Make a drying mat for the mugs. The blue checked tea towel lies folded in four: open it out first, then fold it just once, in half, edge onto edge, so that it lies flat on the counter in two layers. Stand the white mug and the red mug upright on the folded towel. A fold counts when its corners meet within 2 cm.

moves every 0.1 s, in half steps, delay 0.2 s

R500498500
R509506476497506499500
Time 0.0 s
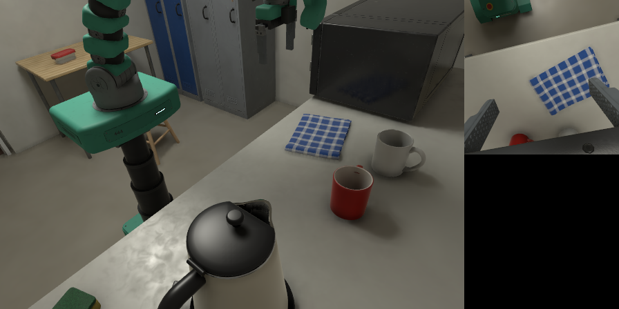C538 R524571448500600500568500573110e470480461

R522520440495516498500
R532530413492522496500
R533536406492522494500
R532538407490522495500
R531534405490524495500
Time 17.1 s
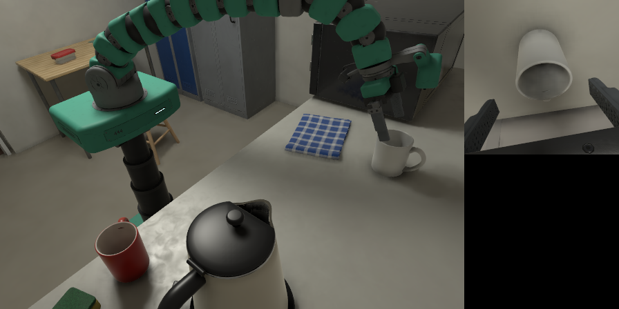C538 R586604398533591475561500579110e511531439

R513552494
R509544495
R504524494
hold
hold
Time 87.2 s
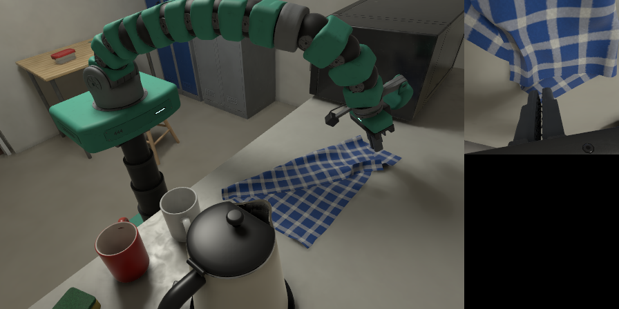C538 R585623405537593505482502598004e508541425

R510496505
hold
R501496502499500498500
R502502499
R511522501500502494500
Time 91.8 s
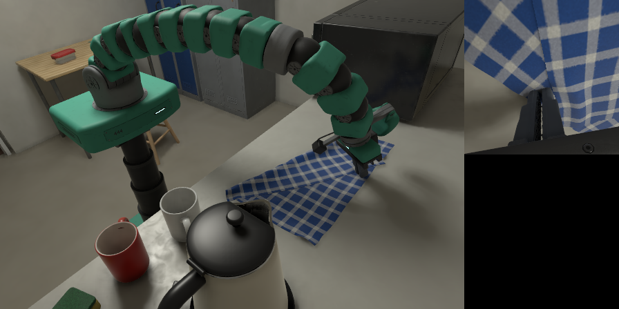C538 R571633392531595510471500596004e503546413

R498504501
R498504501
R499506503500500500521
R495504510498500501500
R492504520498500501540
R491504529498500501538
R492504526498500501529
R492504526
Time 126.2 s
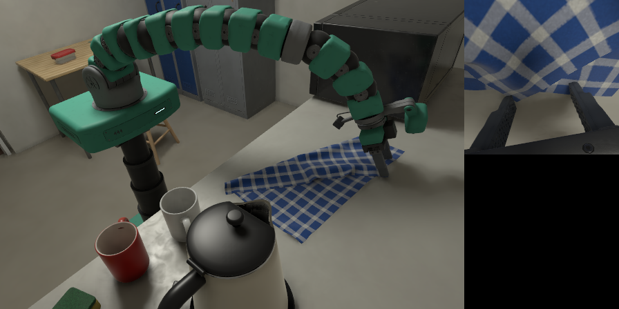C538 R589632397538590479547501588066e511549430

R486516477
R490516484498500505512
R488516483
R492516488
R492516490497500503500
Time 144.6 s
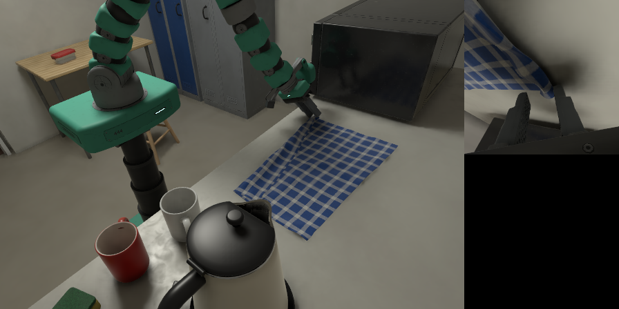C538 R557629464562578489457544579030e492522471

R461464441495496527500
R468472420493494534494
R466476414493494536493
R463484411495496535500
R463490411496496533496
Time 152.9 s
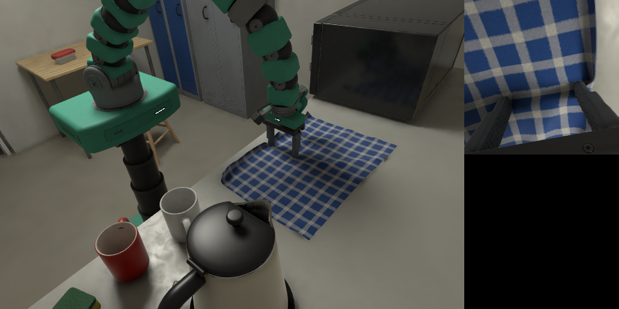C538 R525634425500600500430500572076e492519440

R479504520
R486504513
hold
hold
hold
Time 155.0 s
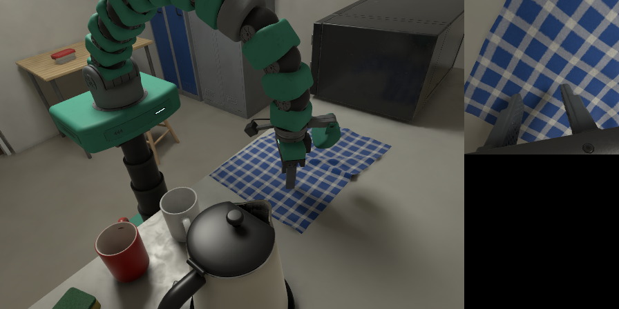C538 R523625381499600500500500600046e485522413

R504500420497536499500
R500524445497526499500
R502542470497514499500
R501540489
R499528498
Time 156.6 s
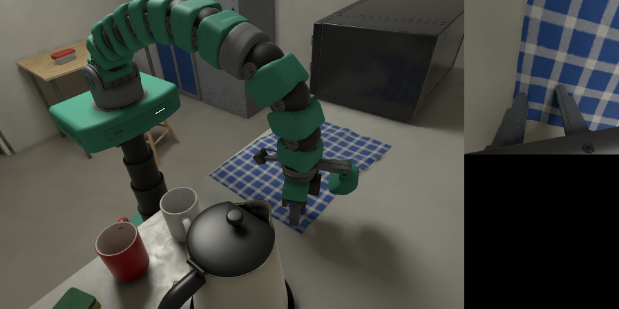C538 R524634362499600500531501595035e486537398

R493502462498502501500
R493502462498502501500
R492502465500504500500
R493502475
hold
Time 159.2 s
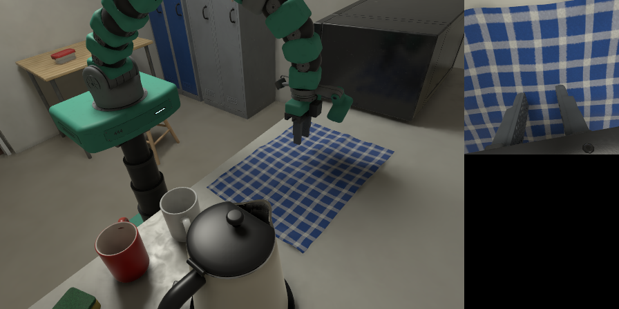C538 R539623424500600498565502576035e497517444

R527516603
R527524592
R518518557
R505506520502500499500
hold
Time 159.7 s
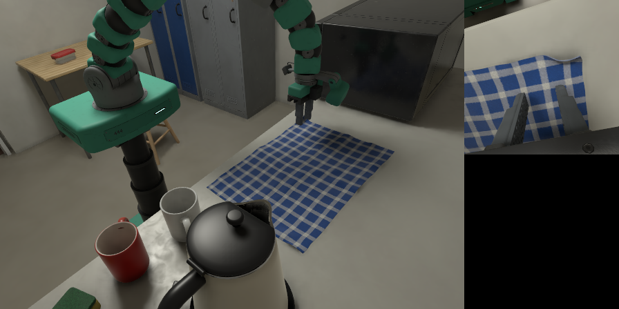C538 R545626451499600498571502570035e502519464

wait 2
R500496500
hold
R502496499
hold
R500496500
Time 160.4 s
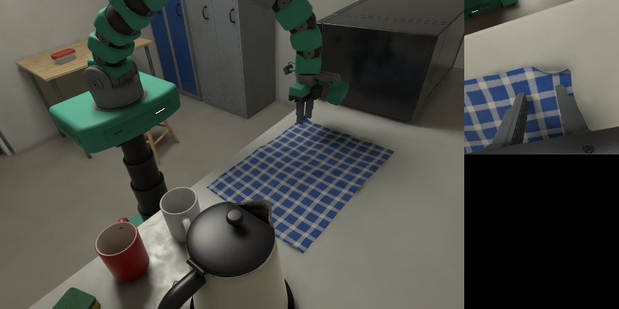C538 R546627454499600499571502570035e503520465

hold
hold
R498512507
R497526510
R497526510
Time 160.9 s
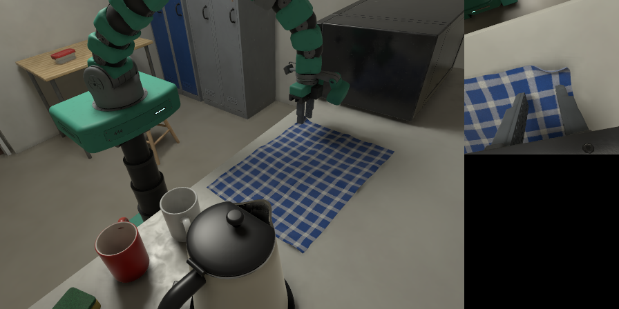C538 R546627454499600499571502570035e503520465

R496516508
R496510508501500497500
R494508506
hold
hold
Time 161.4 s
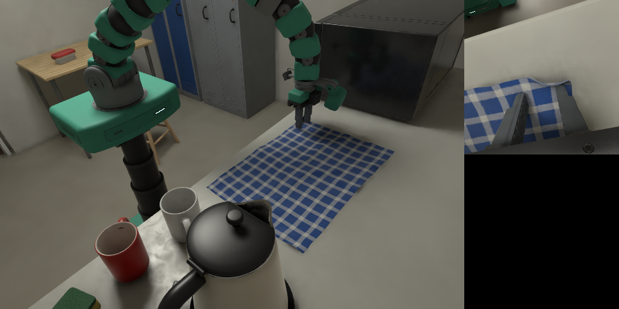C538 R546633456500600499571501570035e504524466

hold
hold
hold
R498500501
hold
hold
hold
hold
R498500501
R498502501
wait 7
R496502501499500503490
R496502501499500503490
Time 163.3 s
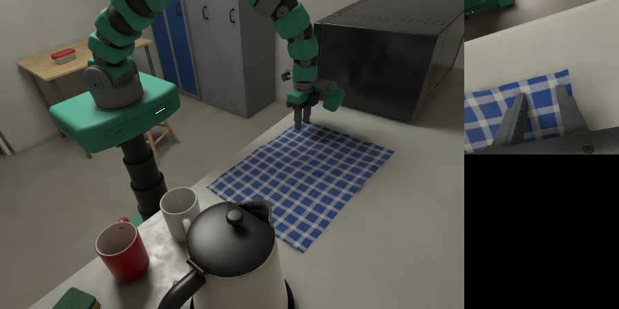C538 R545633456500600500572500570035e504524466

R498502501500500500490
R498502501500500500490
R498502501501500502490
R498502501499500503490
R497502499498500501493
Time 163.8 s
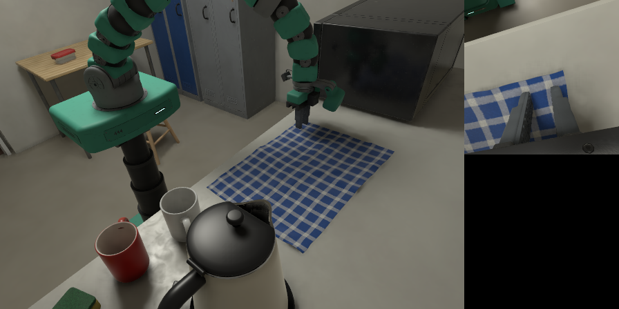C538 R545633456500600500572500570015e504524466

R498504501500500500492
hold
R498502501500500500495
hold
hold
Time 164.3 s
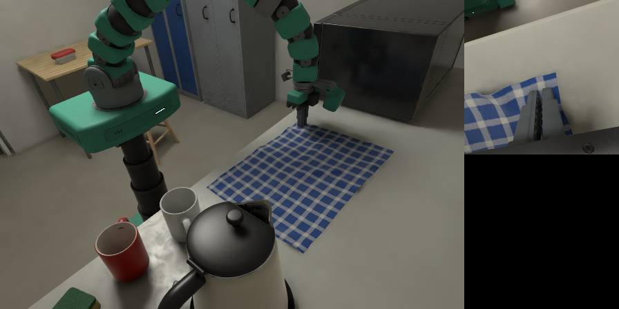C538 R545633456500600500572500570000e504524466

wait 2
R496488499500494500540
R492482496501490502540
R495484498501494502540
R499494498500498500525
hold
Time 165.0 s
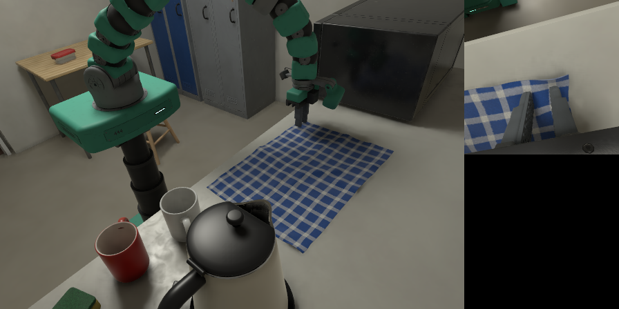C538 R544631456499600500568500573036e503522466

R498498501
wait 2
R506502506500492500500
R514506510498484501500
R511508507
R505506502
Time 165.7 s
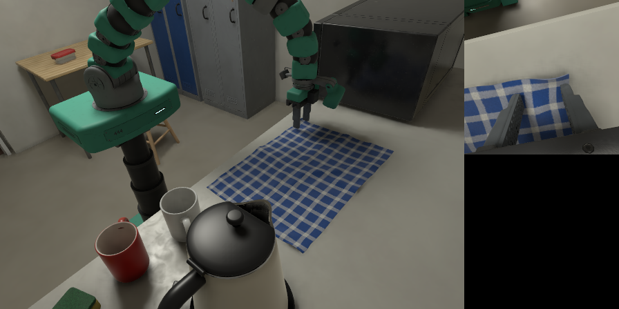C538 R545631456500600500568500574046e503523466

hold
R501500502
hold
hold
hold
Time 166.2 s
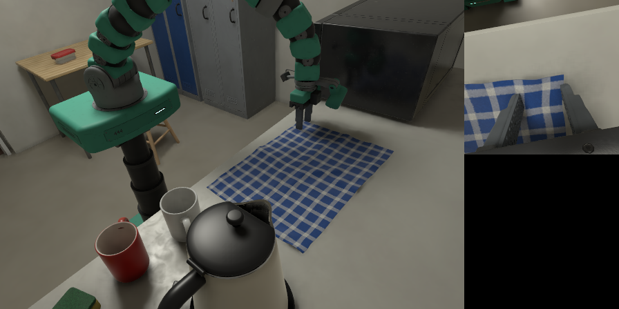C538 R547633457500600499563501578046e505525467

hold
R498502501
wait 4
R498504501502500499500
hold
R498502501
R498502501501500502490
R498502501500500500490
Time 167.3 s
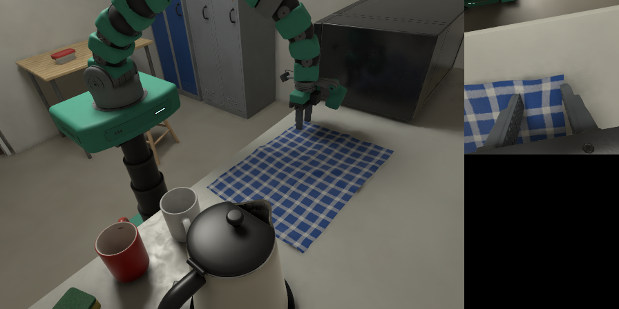C538 R547634457500600500563500578046e504524466

R498504501500500500490
R498504501498500501490
R498504501499500503490
R498504501501500502490
R498504501500500500490
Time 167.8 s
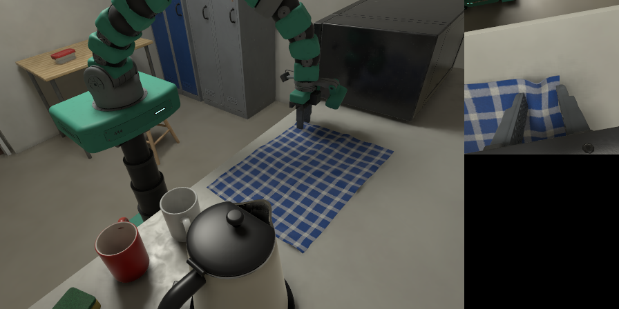C538 R547633457500600500563500578036e504524466

R498502501500500500490
R498502501500500500491
R497504499500500500492
R498504501500500500495
hold
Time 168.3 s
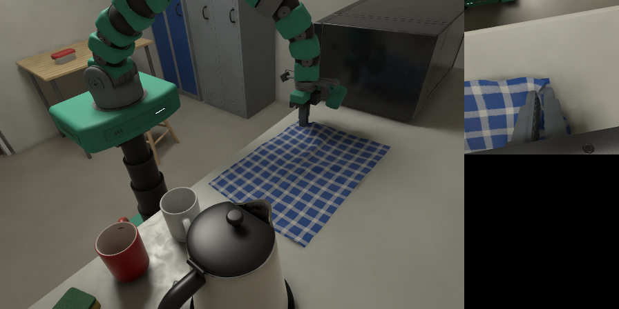C538 R547633457501600500562499578007e504524466

hold
hold
hold
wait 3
R485460488499502503500
R470424474
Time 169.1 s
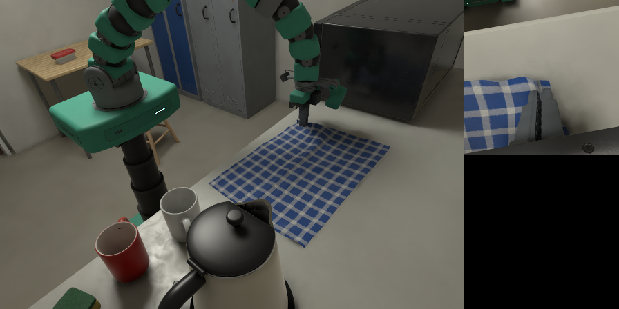C538 R547633457501600500562499578003e504524466

R454412459499504503500
R443430450499506504500
R437444439501506502500
R429460435501504502500
R425478430499504503500
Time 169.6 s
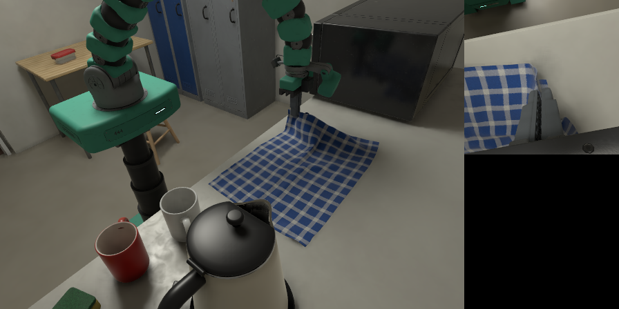C538 R536617448500600500565500576003e495511463

R422490427
R419496429499502503500
R422496427498502501500
R423504429499504503500
R424514431
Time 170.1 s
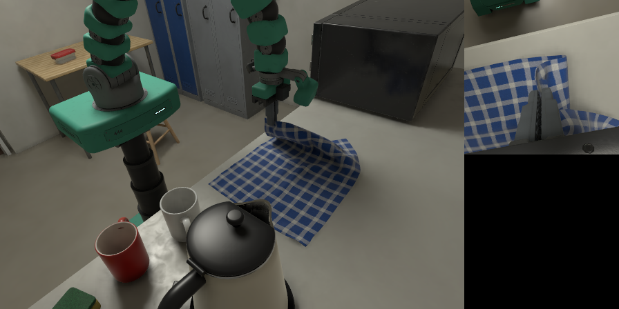C538 R517613429500600500567500574003e482502449

R432520439499502503500
R440528447500502500500
R446536453500504500500
R448538454
R451540455498502501500
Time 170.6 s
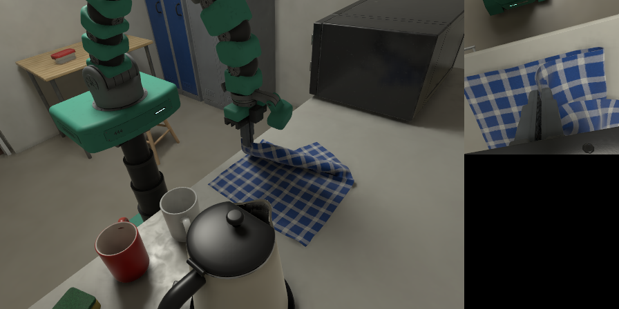C538 R499619412500600501569500572003e472502434

R456538458
R471522476498502501500
R489504491
hold
hold
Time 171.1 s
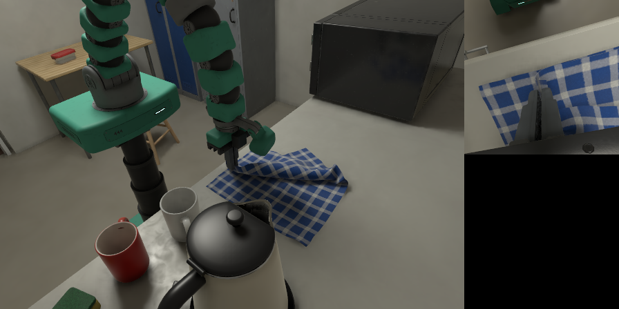C538 R489628403499600500571500571003e467509422

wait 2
R491504492500498500500
R482512485
R479514482499498498500
R482512483499496498500
R488506489
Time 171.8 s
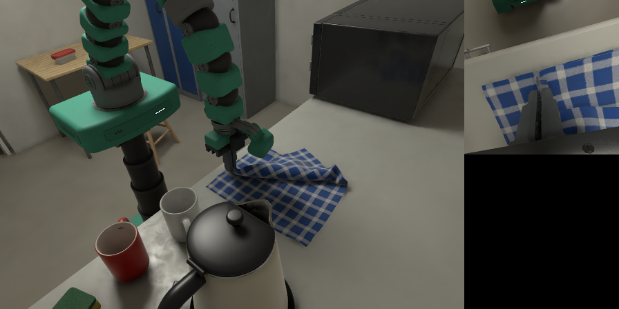C538 R487629401499600500570501571003e466510421

hold
hold
hold
R498498501
hold
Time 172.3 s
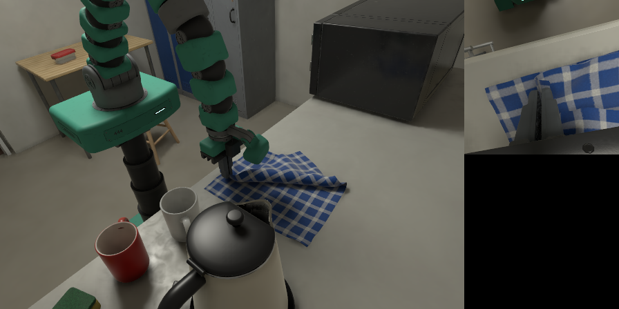C538 R485631398500600500569500572003e464511418

R498498501500500500525
hold
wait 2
R503478503
R510442505500496500500
R524434509500486500504
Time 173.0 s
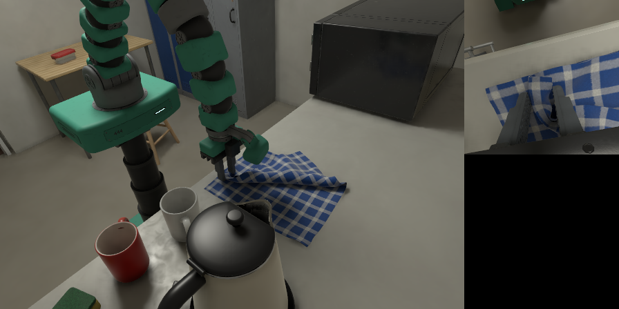C538 R485631398500600500569500572028e464511418

R538460512500474500500
R550486517501466502507
R556492517500464500500
R558494520500464500503
R554496522500464500500
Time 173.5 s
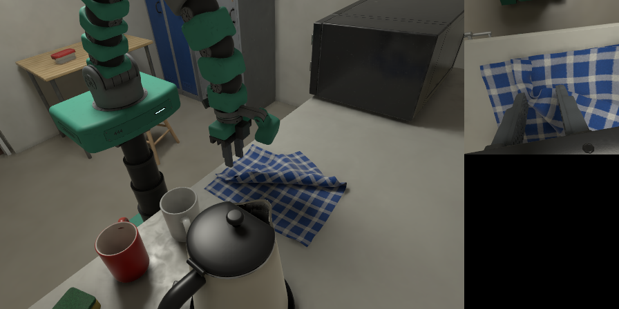C538 R492621401499600500556501583035e466505423

R556494521499464498503
R559492518499464498500
R557494519499464498503
R556496521502464499500
R555498519502464499500
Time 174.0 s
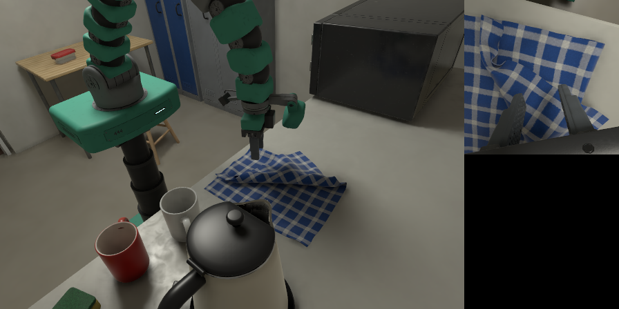C538 R506620406499600499528501596041e475507427

R557504519499464498500
R555512519499464498500
R558520520499464498500
R557530519500464500503
R555534519500464500500
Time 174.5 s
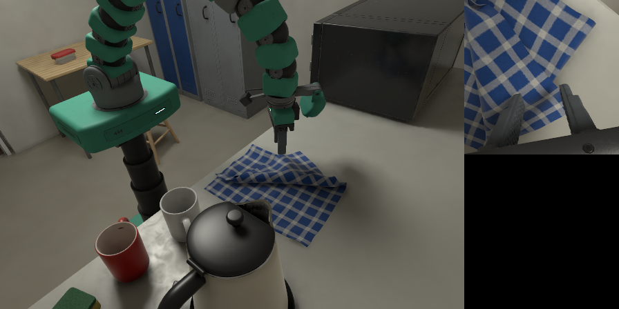C538 R523621412500600499491501600044e485511431

R545524514501472497500
R520512508
hold
hold
hold
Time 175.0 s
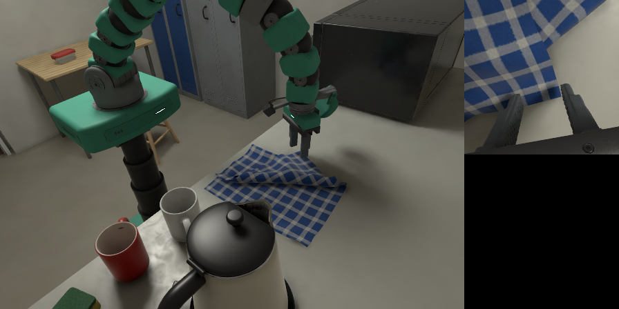C538 R535628415499600500466500594047e495520433

hold
R499514498500490500500
R499530496500484500500
R499528498500488500500
R498514501
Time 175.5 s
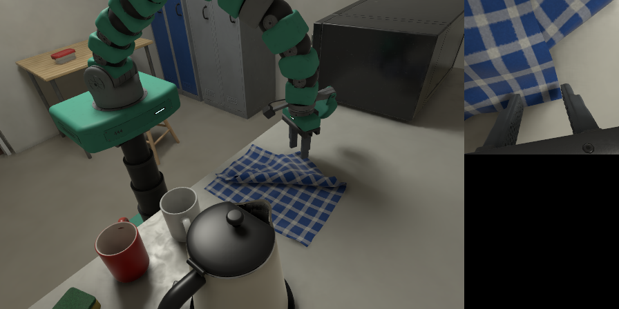C538 R535630415500600500462500592047e495521433

R498506501
hold
R498498501500500500497
R498498501500500500509
hold
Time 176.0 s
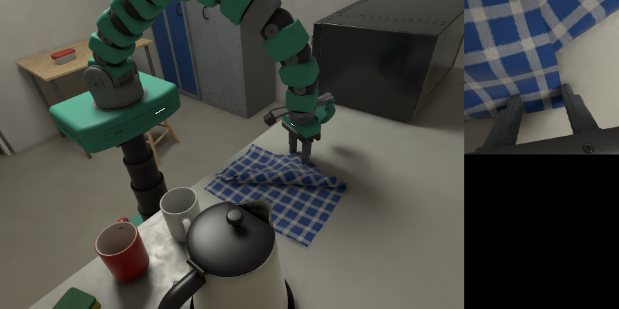C538 R535633415500600500458500591047e496524432

hold
hold
hold
hold
R498502501
hold
R498504501
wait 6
R498502501500500500490
R498504501500500500490
R498504501500500500490
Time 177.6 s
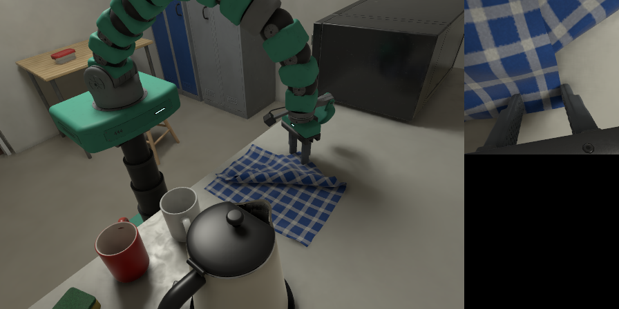C538 R535634415500600500458500591046e496524432

R499504503498500501490
R499502503498500501490
R498504501500500500490
R500504500500500500490
R498504501500500500491
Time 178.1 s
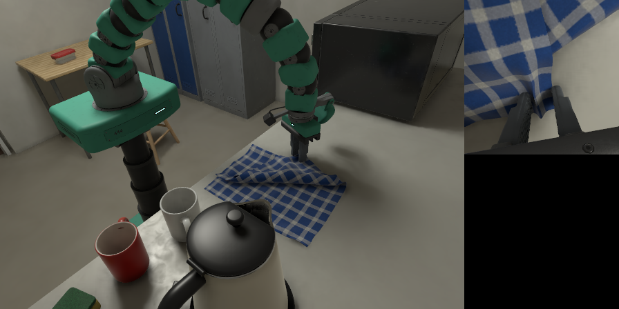C538 R535634415500600499458501591018e496524433

R498502501500500500492
R498504501500500500495
hold
hold
hold
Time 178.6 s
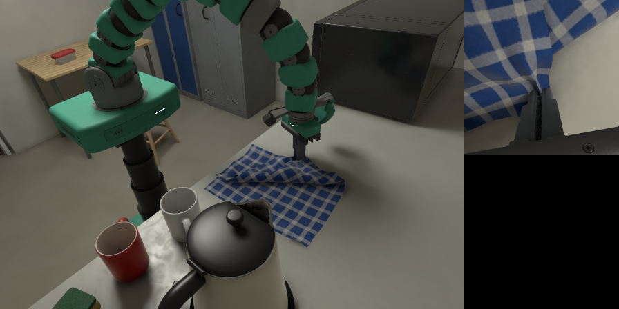C538 R535634415501600499458501591003e495524432

R499502503
hold
R499504503
hold
hold
hold
hold
hold
hold
hold
hold
hold
hold
hold
R499502503
hold
R499504503
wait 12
R499502503
hold
R499504503
hold
hold
hold
hold
hold
hold
hold
R500464487501516502500
R499432473503532501500
R499424460503538501500
R500436451500540500500
R499448441500540500500
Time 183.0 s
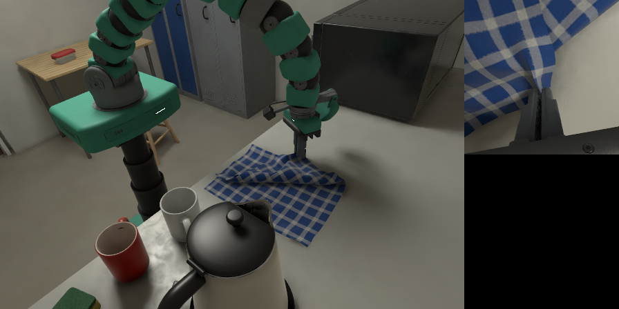C538 R535627412500600500469500595003e494520431

R499454435500538500500
R501466428498538501500
R498476420498538501500
R494486413498538501500
R488500409500538500500
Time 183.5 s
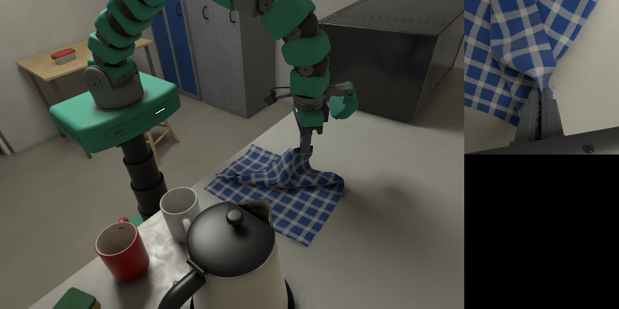C538 R535615398500600501501499600003e491517422

R487510407500538500500
R485520408497538499500
R484536417498538501500
R487540426497538499500
R493548449496538501500
